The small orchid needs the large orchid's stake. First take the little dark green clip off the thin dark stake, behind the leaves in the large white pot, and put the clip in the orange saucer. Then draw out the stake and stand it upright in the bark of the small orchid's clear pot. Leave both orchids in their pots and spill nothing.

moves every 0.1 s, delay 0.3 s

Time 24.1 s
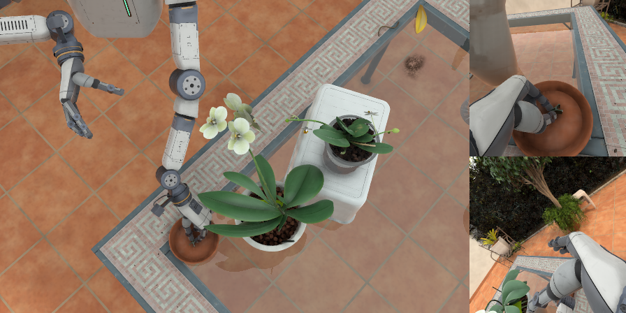C569 R430729366582527449445510417096t515488623i521606624m504606625r487607622l472604602e341702400 L472838315485587454406503535000t517460623i516444625m507456567r490458559l479459554e471765404

hold
hold
hold
hold
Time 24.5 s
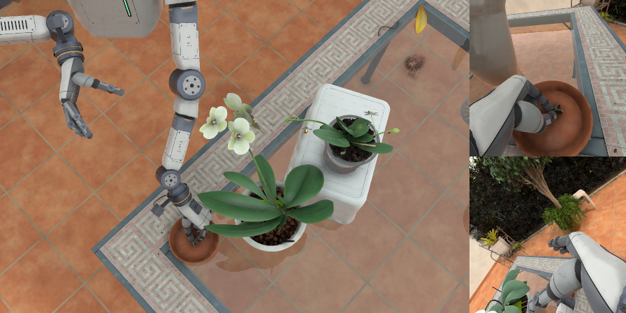C569 R430729366582527449445510417096t515488623i521606624m504606625r487607622l472604602e341702400 L472838315485587454406503535000t517460623i516444625m507456567r490458560l478459554e471765404

hold
hold
hold
hold
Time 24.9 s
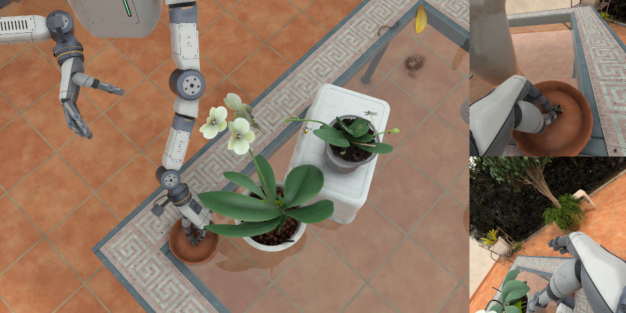C569 R430729366582527449445510417096t515488623i521606624m504606625r487607622l472604602e341702400 L472838315485587454406503535000t517460623i516444625m507456567r490458560l478459554e471765404

hold
hold
hold
hold
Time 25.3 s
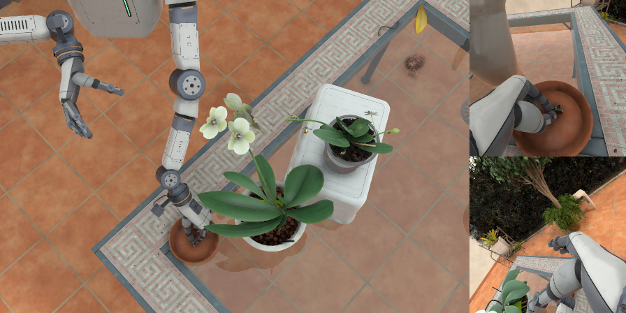C569 R430729366582527449445510417096t515488623i521606624m504606625r487607622l472604602e341702400 L472838315485587454406503535000t517460623i516444625m507456567r490458560l478459554e471765404

hold
hold
hold
hold
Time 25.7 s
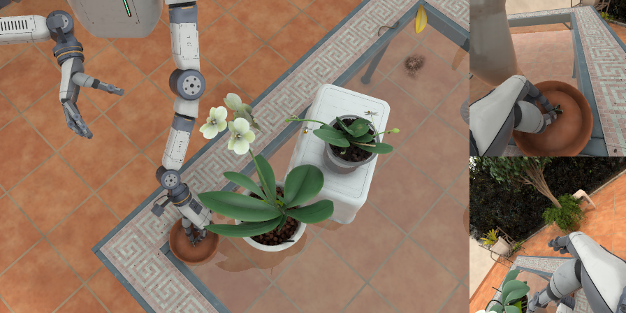C569 R430729366582527449445510417096t515488623i521606624m504606625r487607622l472604602e341702400 L472838315485587454406503535000t517460623i516444625m507456567r490458560l478459554e471765404

Lm499500501
L500502500t500499500i500501500m500500501
L500503500t500501500i500499500m501500500
Lt500502500i500498500m500500499
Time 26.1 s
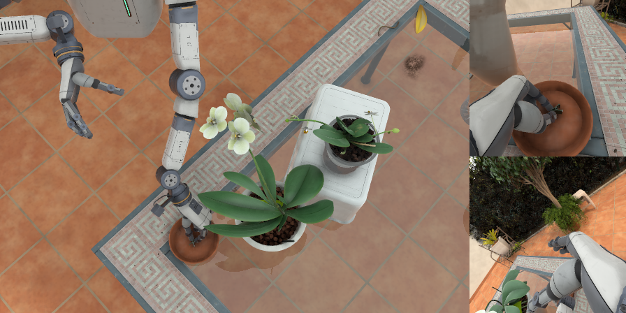C569 R430729366582527449445510417096t515488623i521606624m504606625r487607622l472604602e341702400 L472838315485587454406503535000t517460623i516444625m507456567r490458560l478459554e471765404

Lt500504500i499496500m500500499
Lt499514500i499488500m500500502r500500502l500500501
Lt499517501i499486500m500500502r500502503l501502503
Lt498516500i499487499m499500502r500502503
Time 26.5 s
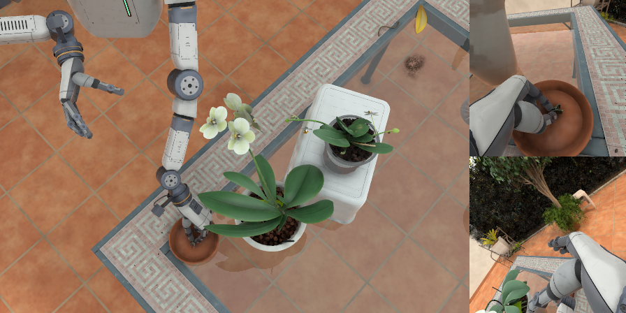C569 R430729366582527449445510417096t515488623i521606624m504606625r487607622l472604602e341702400 L473839315485587454407503535000t517461624i516442625m507456567r490458560l478459554e470764403

Lt498512500i500496500m499500502r500501503l501501503
Lt497509500i500501500m500501505
Li500503501r500500502
Lt498504501m500500502l500500501
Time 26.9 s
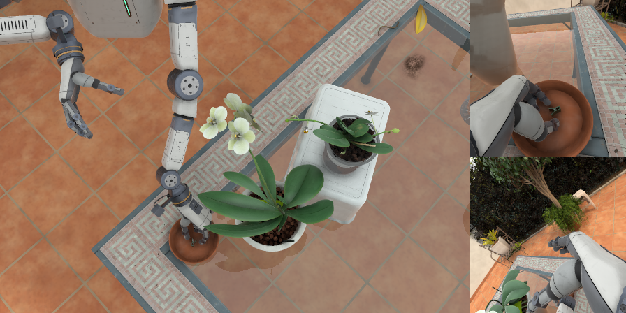C569 R430729366582527449445510417096t515488623i521606624m504606625r487607622l472604602e341702400 L472839315485587454406503535018t517475624i515428625m507456569r490460563l479461557e470764403

Lt498502501m500500501l500500501
hold
Lt498500501r500499501
hold
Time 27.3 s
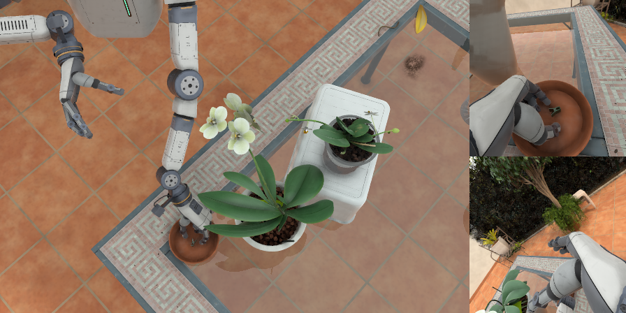C569 R430729366582527449445510417096t515488623i521606624m504606625r487607622l472604602e341702400 L473838315485587454406502535023t516481624i515429626m507457573r490460565l479461559e470764403

Lt498499501
Lt498499500
Lt498498500
hold
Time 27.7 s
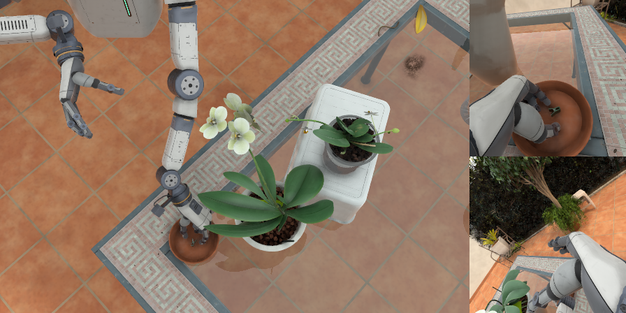C569 R430729366582527449445510417096t515488623i521606624m504606625r487607622l472604602e341702400 L472838315485587454407502535022t515480625i515429626m507457574r490460566l479461559e470764403

Lt498498500
Lt499497500
Lt499497499
Lt499497499
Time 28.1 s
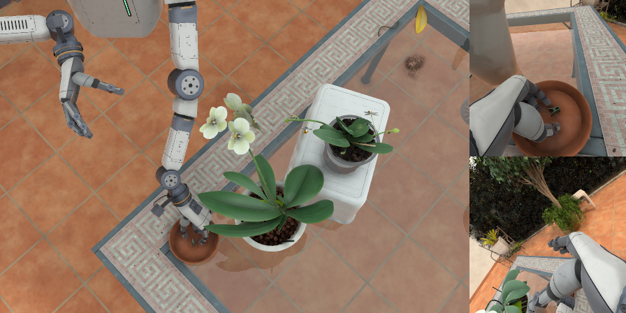C569 R430729366582527449445510417096t515488623i521606624m504606625r487607622l472604602e341702400 L472838314484587454407502536021t514479625i515429626m507457574r490460566l479461559e470764403

Lt499497499
hold
Lt499496500
hold
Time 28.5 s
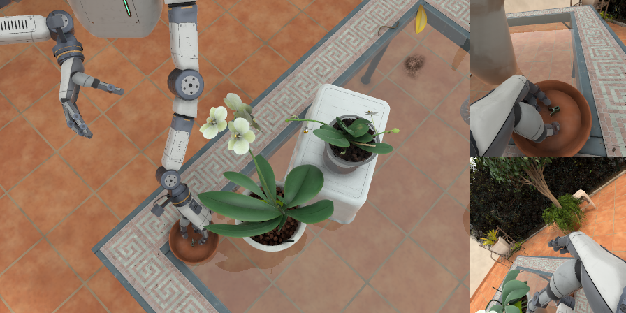C569 R430729366582527449445510417096t515488623i521606624m504606625r487607622l472604602e341702400 L472838314484587454407502536020t514478624i515429626m507457574r490460566l479461559e470764403

hold
Lt500495499
hold
hold
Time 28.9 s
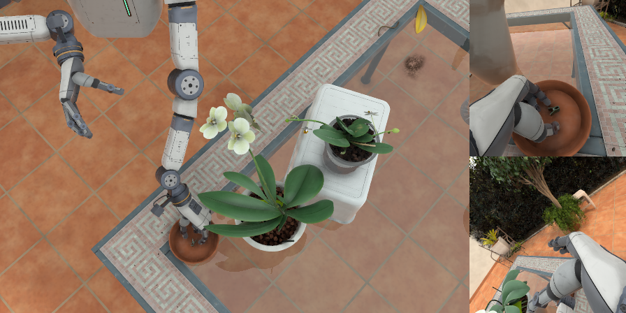C569 R430729366582527449445510417096t515488623i521606624m504606625r487607622l472604602e341702400 L472838315484587454407502536020t514478625i515429626m507457574r490460566l479461559e470764403

hold
hold
hold
Lt498498500
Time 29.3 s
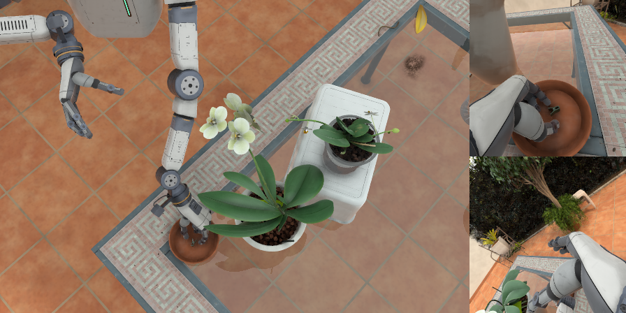C569 R430729366582527449445510417096t515488623i521606624m504606625r487607622l472604602e341702400 L472838315484587454407502536017t516475624i515429626m507457574r490460566l479461559e470764403

Lt498499500
hold
hold
hold
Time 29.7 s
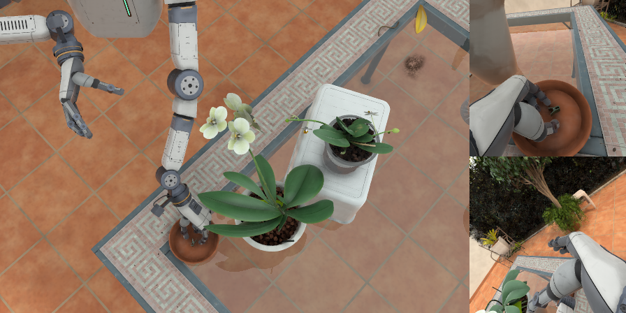C569 R430729366582527449445510417096t515488623i521606624m504606625r487607622l472604602e341702400 L472838315484587454407502536017t516475624i515429626m507457574r490460566l479461559e470764403

Lt498500500
hold
hold
hold
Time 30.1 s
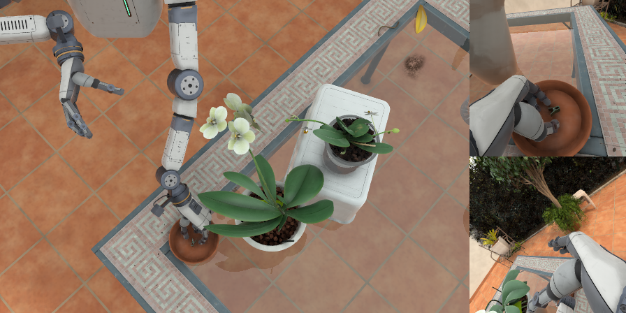C569 R430729366582527449445510417096t515488623i521606624m504606625r487607622l472604602e341702400 L472838315484587454407502535017t516475624i515429626m507457574r490460566l479461559e470764403

Lt497501500
hold
hold
hold
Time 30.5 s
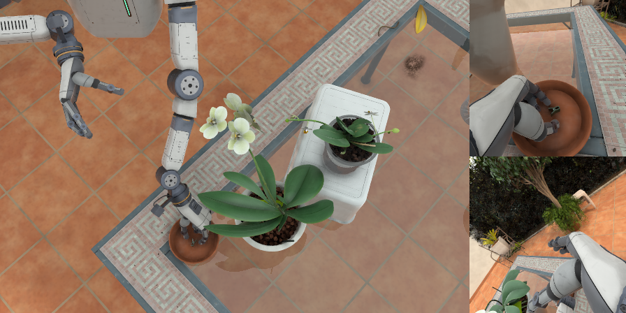C569 R430729366582527449445510417096t515488623i521606624m504606625r487607622l472604602e341702400 L472838315484587454407502535017t516475624i515429626m507457574r490460566l479461559e470764403

hold
Lt497501500
hold
hold
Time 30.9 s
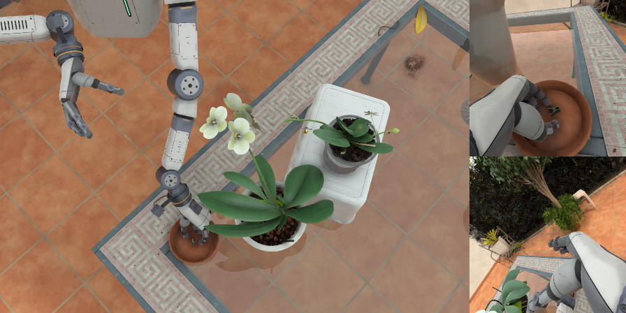C569 R430729366582527449445510417096t515488623i521606624m504606625r487607622l472604602e341702400 L472838314485587454407502535018t515476624i515429626m507457574r490460566l479461559e470764403

hold
hold
Lt497502500
L501500501
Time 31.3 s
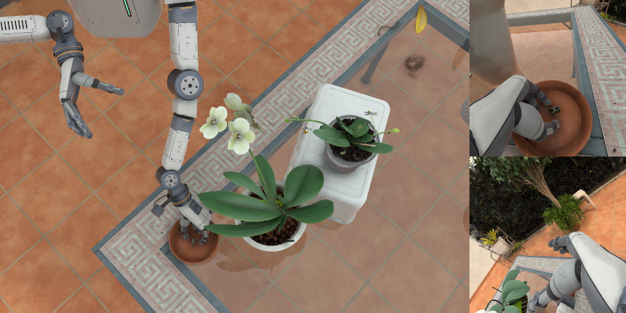C569 R430729366582527449445510417096t515488623i521606624m504606625r487607622l472604602e341702400 L472838314485587454406502535018t515476624i515429626m507457574r490460566l479461559e470764403

L501490501
L500477500
L497463498500499499500t501500500
L494455496t502499500e522490496
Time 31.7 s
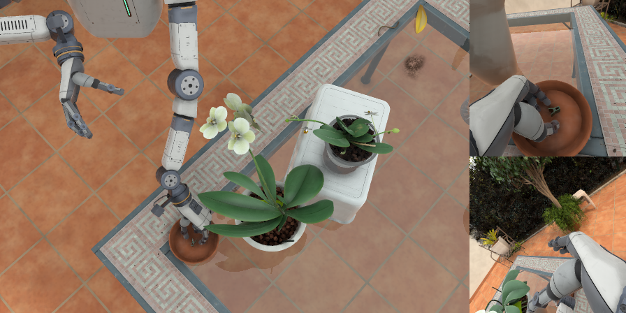C569 R430729366582527449445510417096t515488623i521606624m504606625r487607622l472604602e341702400 L472838315485587454406502535018t515476624i515429626m507457574r490460566l479461559e470764403

L488451494501498498500e511484491
L484450492502497498500
L480449490502496498500
L480448490502496498500
